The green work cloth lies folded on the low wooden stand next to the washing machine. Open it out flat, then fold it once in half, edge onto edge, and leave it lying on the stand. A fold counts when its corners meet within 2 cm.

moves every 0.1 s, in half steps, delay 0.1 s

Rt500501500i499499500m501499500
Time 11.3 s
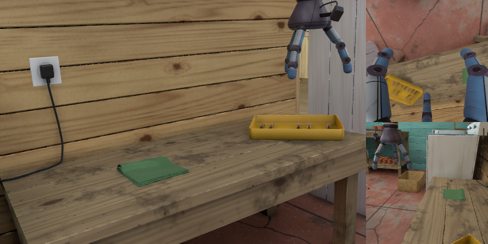C512 R570517461500600500402500522142t500418647i571541647m429541647e583456439

Rt500502500i495497501m505497501
Rt500511504i480489506m520489506
Rt500512503i480489505m520489505
Rt500511503i480489504m520489504
Rt500507501i480488502m520488502
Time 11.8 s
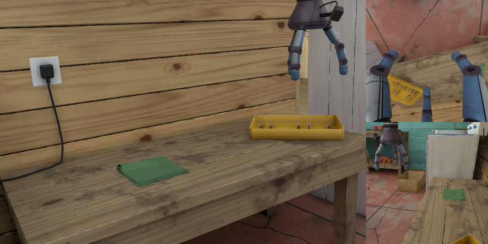C512 R570517461500600500402500522113t500429650i553531652m447531652e583456439

Rt500507500i480488500m520488500
Rt500506500i480488499m520488499
Rt500507500i481489497m519489497
Rt500510498i483490496m517490496
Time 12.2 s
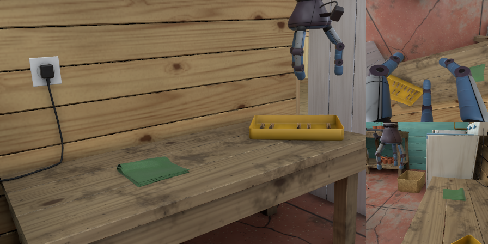C512 R570517461500600500402500522072t500438650i530517652m470517652e583456439

Rt500511498i484491496m516491496
Rt500511497i486492496m514492496
Rt500509498
hold
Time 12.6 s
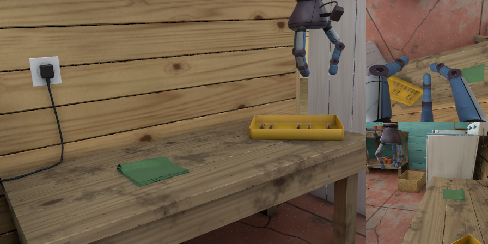C512 R570517461500600500402500522035t500451648i512507648m488507648e583456439

hold
R453500504500510500500
R409500508500520500500
R369500512500526500500
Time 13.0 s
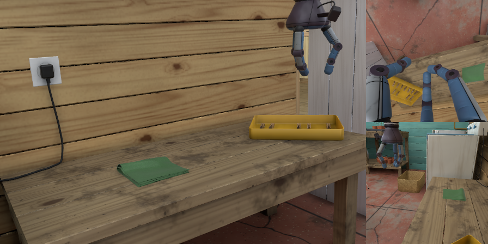C512 R567517461500600500403500524027t500455647i508505647m492505647e582456439

R359500513502530501500
R357500514502530501500
R356500512501530502500
R356500512501530502500
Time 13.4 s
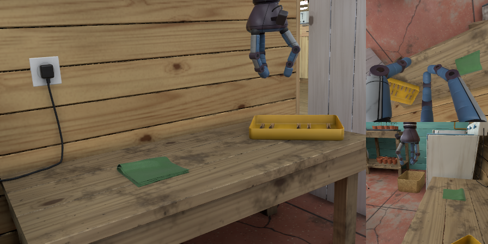C512 R544517464500600501408500540027t500455647i508505647m492505647e562456443

R356500512501530502500
R356500512501530502500
R357500514501530502500
R357500514501530502500
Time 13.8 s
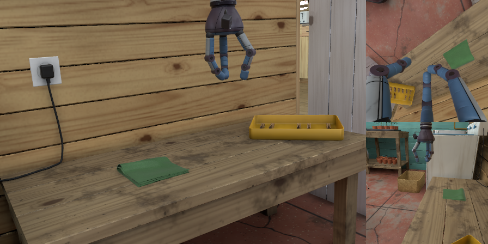C512 R520517466500600501417499555027t500455647i508505647m492505647e540456446

R356500512501530502500
R358500511501530502500
R358500511501530504500
R357500514501530504500
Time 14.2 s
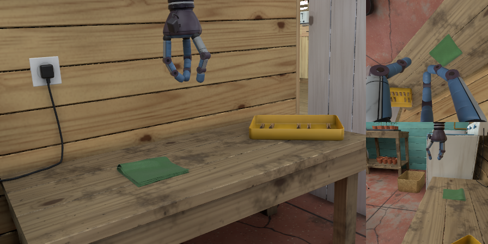C512 R496517468499600502428498569027t500455647i508505647m492505647e518456450

R357500514501530504500
R356500512501530502500
R364500511501530502500
R403500507
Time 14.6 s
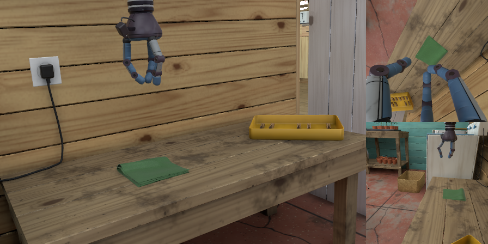C512 R473517471498600502441497580027t500455647i508505647m492505647e496456453

R448500506
hold
hold
hold
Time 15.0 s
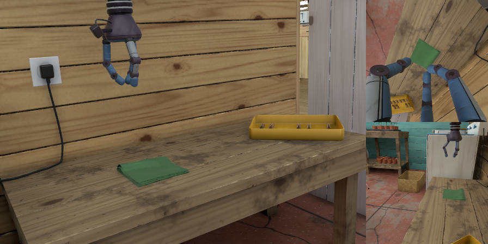C512 R463517472498600503446497584027t500455647i508505647m492505647e484456455

hold
R500502500
R500510500e499510498
R500522500500502500500e499524498
R500538500e499538498
R500552500e499548498
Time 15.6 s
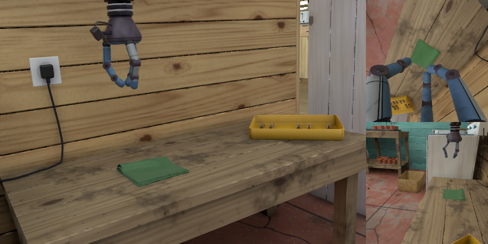C512 R463519472498600503446497584027t500455647i508505647m492505647e484457455

R500566500e499556498
R500572500e499558498
R500570500e499558498
R500572500e499558498
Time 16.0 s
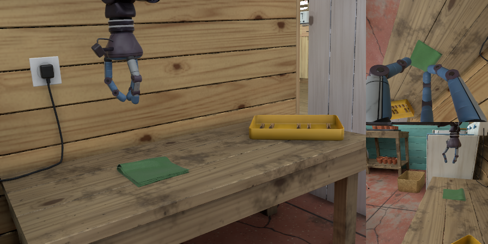C512 R463529472498600503447497585027t500455647i508505647m492505647e484466455

R500570500e499558498
R500572500e499558498
R500572500e499558498
R500572500e499558498
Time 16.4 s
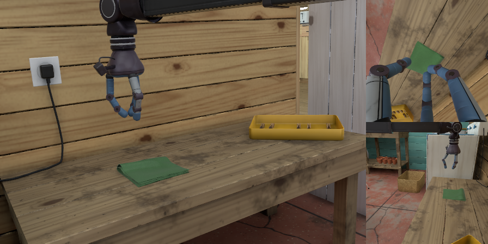C512 R463539472498600503447497585027t500455647i508505647m492505647e484476455

R500570500e499558498
R500570500e499558498
R500572500e499558498
R502570499e499558498
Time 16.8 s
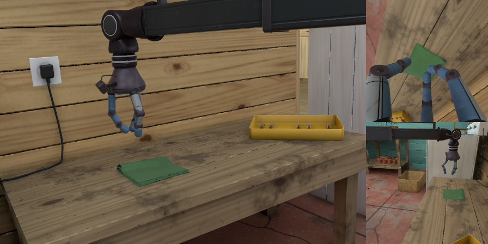C512 R463549472498600503447497585027t500455647i508505647m492505647e484486455

R502570499e499558498
R500566500e499558498
R500558500e499558498
R500544500e499544498
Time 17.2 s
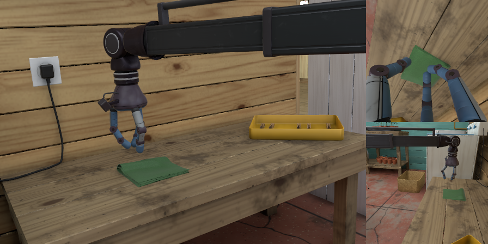C512 R463559472498600503447497585027t500455647i508505647m492505647e484496455

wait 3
R500500500
hold
hold
R502500514502498499500
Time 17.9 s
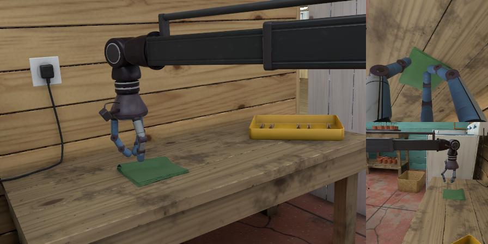C512 R463563472498600503447497585027t500455647i508505647m492505647e484502455

R500500525
R500500525
hold
hold
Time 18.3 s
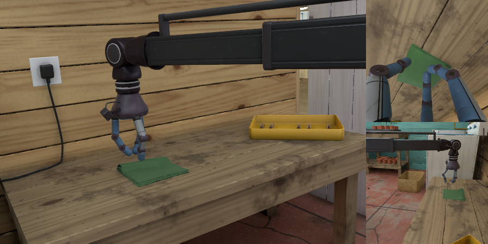C512 R463563474498600503446496584027t500455647i508505647m492505647e484502457

hold
hold
R500506500
R500518500e502518499
R500536500e502536499
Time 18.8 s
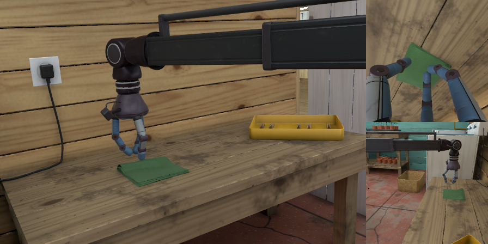C512 R463563475498600503446496584027t500455647i508505647m492505647e484502457

R500552500e502548499
R500562500e502556499
R500560500e502558499
R500550500e502550499
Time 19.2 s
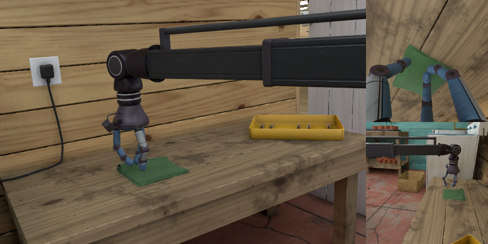C512 R463571475498600503446496584027t500455647i508505647m492505647e484509457

hold
hold
hold
hold
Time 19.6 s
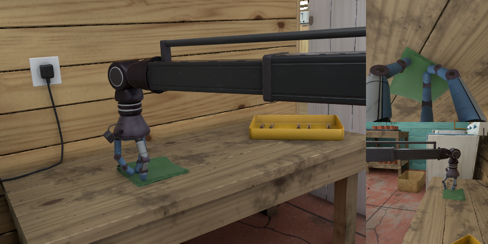C512 R463577475498600503446496584027t500455647i508505647m492505647e484515457

R500500500
R500502500
R500504500
R500506500
R500508500
R502510499
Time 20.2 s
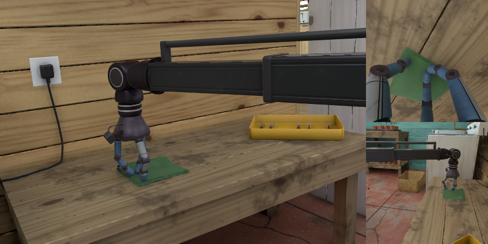C512 R463577475498600503446496584027t500455647i508505647m492505647e484516457

R502512499
R500512500
R499498502e500496500
R499498502
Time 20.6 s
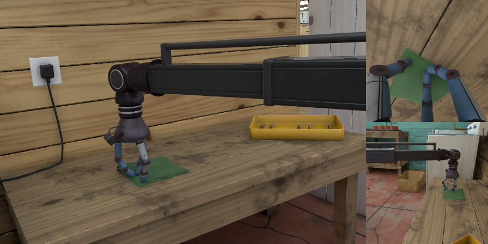C512 R464578475499600503446497584026t500457646i508505646m492506646e484517458

hold
R500498500
hold
hold
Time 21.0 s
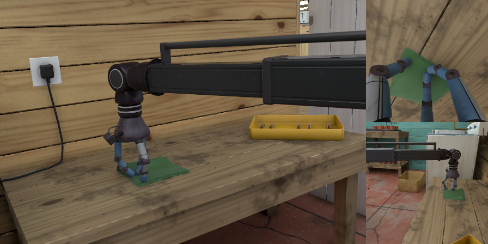C512 R463578475499600503446497584026t500456647i508505646m492505646e484516458

R500500500
R500502500
hold
hold
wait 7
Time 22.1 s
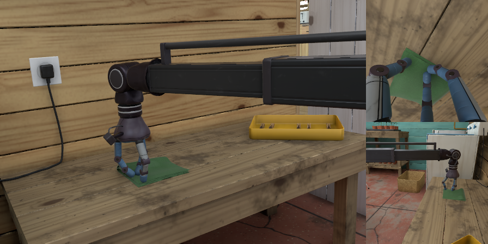C512 R463578475499600503446497584026t500456647i508505646m492505646e484517458

R500502500
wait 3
R530502488
R561502473
R587502460
R596502456
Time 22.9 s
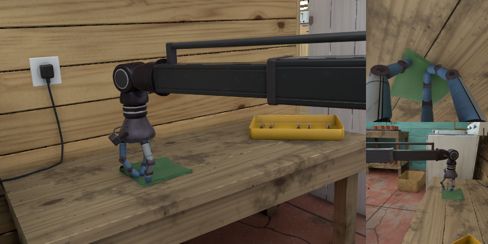C512 R468578472499600503446497584024t500458646i508505646m492505646e487517456

R598502455
R594502458
R568502469
R539502483
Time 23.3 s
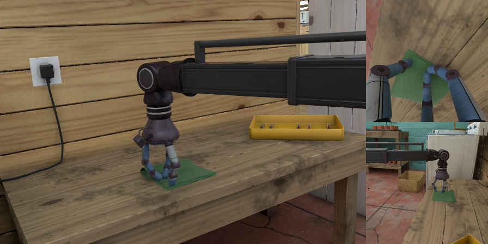C512 R484578465498600503446497584024t500459646i508505646m492505646e502517448

hold
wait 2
Rt500507500
Rt500503502
R502502499t500507501
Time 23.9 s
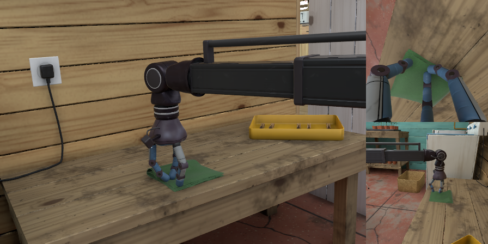C512 R486578464499600503446497584024t500459646i508505646m492505646e506517446

Rt500510499
Rt500511498
Rt500510498
Rt500509499
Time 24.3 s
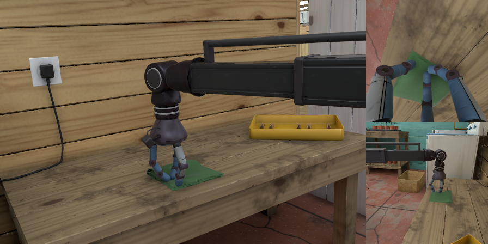C512 R487578463499600502446497584019t500466646i508506646m492505646e507517446

Rt500509499
Rt500509499
Rt500509498
Rt500510498
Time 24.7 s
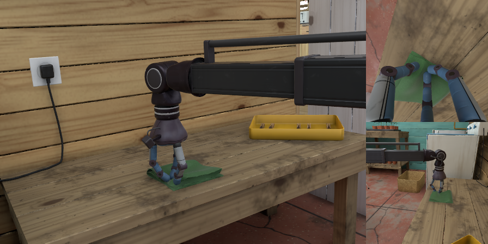C512 R487578464498600503446497584014t500474646i508505646m493505646e507517446

Rt500509497
Rt500509497
Rt500509497
Rt500504499
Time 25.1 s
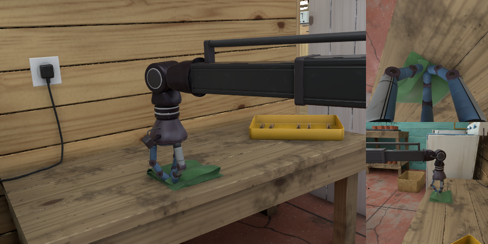C512 R487578464498600503446496584008t500483644i508506646m492506646e507517446

Rt500491503i496497500m503497500
hold
hold
Ri500500499m504497500
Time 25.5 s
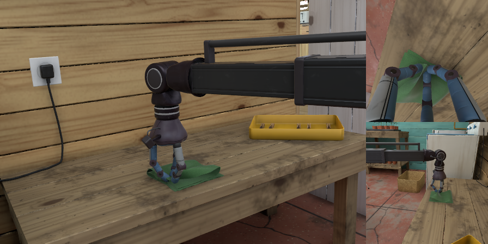C512 R487578464498600504446496584008t500479645i507504647m493504647e507517446

Rt500498501i501500500m505498500
Rm503499500
Rt500502499i494497497m504498497
Rt500506498i489495495m507495494
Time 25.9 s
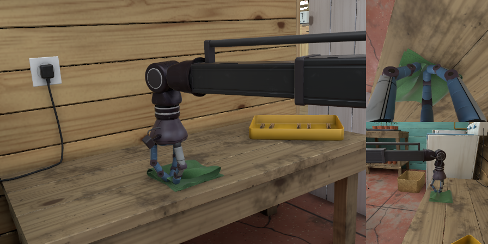C512 R487578464498600504446496584008t500476646i508503647m496502647e507517446

R499502498t500509497i486493492m510494492
Ri488494493
hold
Ri488496494m512496494
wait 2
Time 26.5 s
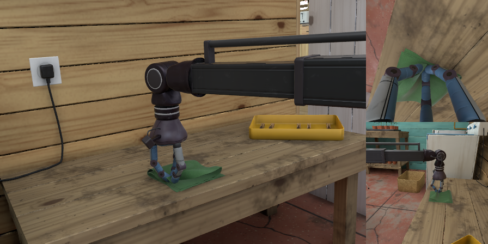C512 R487578464498600504446496584003t500482645i506501646m495500646e507517446

R499500498
R499492498e499490498
R499478498e499478498
R502470499e500470500
R502472499i487496493e500474500
hold
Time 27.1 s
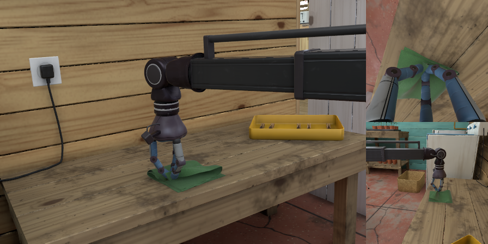C512 R487575464498600503446496584003t500483644i506500646m495499646e507514445

Rm513497493
hold
hold
R498500501506500507500
R499498502512500515500
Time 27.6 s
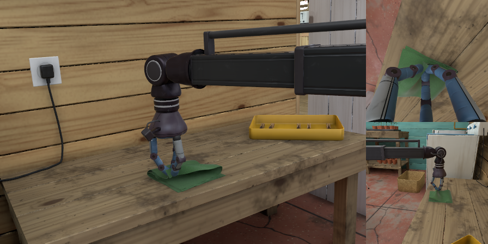C512 R487574464498600504446496584003t500483644i506500646m495499646e507512445

R499494502516500521500
R499490504518500522500
R496488507518500522500
R494486510518500522500
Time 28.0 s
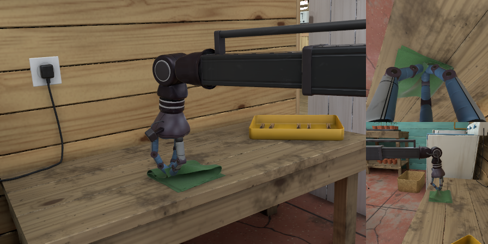C512 R486573465488598512447483583003t500483644i506500646m495499646e512512441

R493486512518500522500
R492482515518500522500
R483476523524500527500
R476466533527500530500
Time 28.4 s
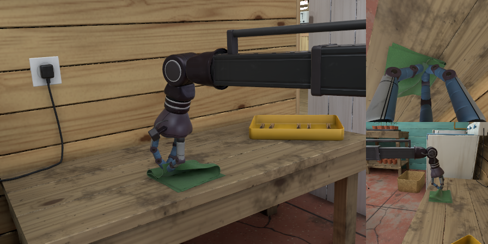C512 R484570467476594523450468581003t500483644i506500646m495499646e518512437

R467462546529500532500
R463458554527500530500
R456462561524500527500
R454464566520500521500
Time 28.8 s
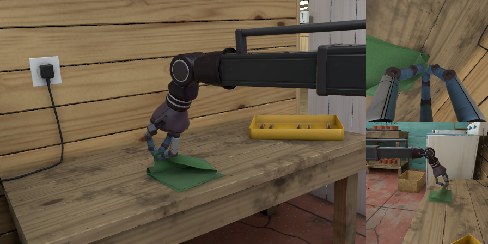C512 R479564475461584537457448574003t500483644i506500646m495499646e522512436

R448472570515500517500t500503499
R447480572511500511500
R447488572
R448498570502500501500
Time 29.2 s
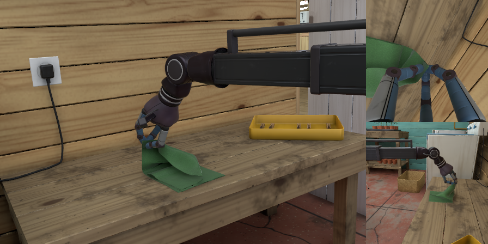C512 R470560487453577544463438569003t500483644i506500646m495499646e519512442

R450506567497500497500
R453514564494500491500
R456522561488500487500
R461526554485500483500
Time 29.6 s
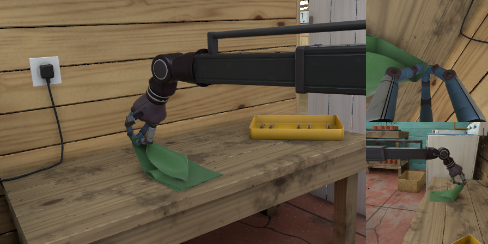C512 R462561498455579542461440570003t500483644i506500646m495499646e510512453

R465530547482500480500
R471532539479500477500
R479534528476500473500
R484532519474500474500
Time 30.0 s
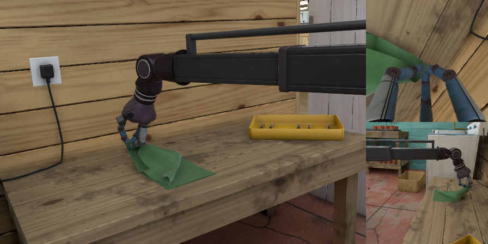C512 R457566505465587534455453576003t500483644i506500646m495499646e498512466

R490522511482500480500
hold
hold
hold
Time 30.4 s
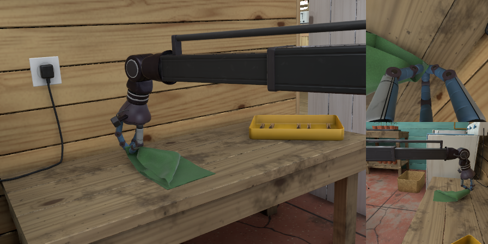C512 R456570507474593525451465580003t500483644i506500646m495499646e490512475

hold
R500504500
R500516500e501516502
R500530500e501530502
R500538500e502538501
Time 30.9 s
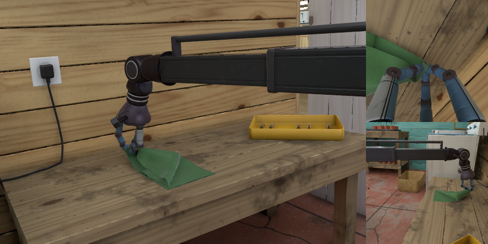C512 R456571507474593525451465580003t500483644i506500646m495499646e490513475

R500532500e501532502
Re501518502
hold
hold
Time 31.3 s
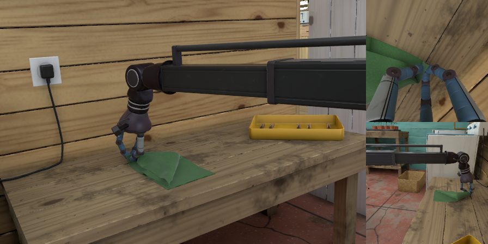C512 R456576507474593525451465580003t500483644i506500646m495499646e490518475

hold
Rt500502499i490498494m509498494
Rt500495501i503505499m496506499
Rt500487502i517513501m482514501
Rt500485502i522515501m477517501
Ri519512501
hold
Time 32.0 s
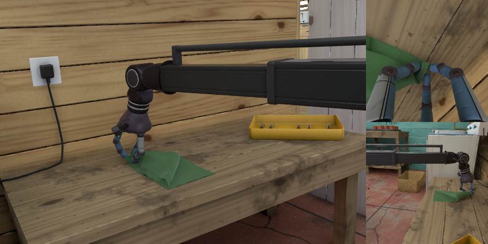C512 R456576507474593525451465580029t500472646i518510647m482510646e490519475

hold
hold
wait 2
R500494500e501494502
R500480500e501480502
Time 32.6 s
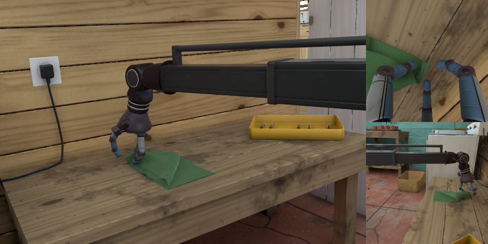C512 R456576507474593525451465580050t500467646i529516647m471517647e490519475

R500462500e502464501
R502448499e502450499
R502444499e501444502
R500452500e501452502
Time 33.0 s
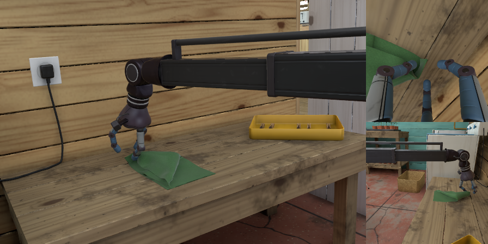C512 R456571507474593525451465580050t500467646i529516647m471517647e490514475

hold
hold
hold
hold
